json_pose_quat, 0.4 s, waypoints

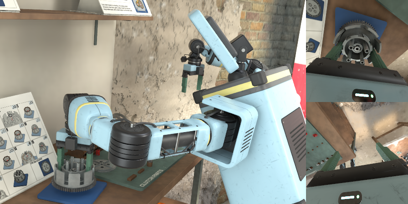R 480 -386 223, 0 0 -100, -16 -99 0, 110. L 438 458 81, 0 0 -100, -93 -36 0, 81. Base. Camera -372 1327 602, 51 -83 -24, -83 -54 9
{"right": {"position": [0.480, -0.386, 0.223], "rotation": [0.001, -0.997, 0.080, -0.001], "gripper": 0.110}, "left": {"position": [0.438, 0.458, 0.081], "rotation": [0.001, 0.824, -0.567, -0.001], "gripper": 0.081}, "base": [0.000, 0.000, 0.000]}

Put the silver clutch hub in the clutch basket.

{"left": {"position": [0.437, 0.458, 0.078], "gripper": 0.071}}
